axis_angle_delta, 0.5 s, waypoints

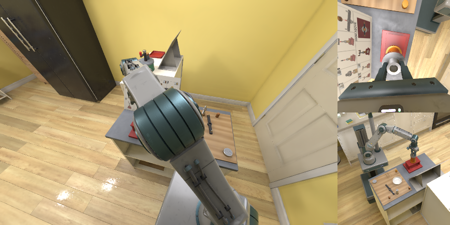R 335 487 1029, 0 0 -100, -94 -35 0, 34. Camera -4 181 1465, 62 26 -74, 39 -92 0

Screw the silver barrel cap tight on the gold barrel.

position: 0.0 0.0 0.0; rotation: 0.00 0.00 1.00 9.4; gripper: 4.6
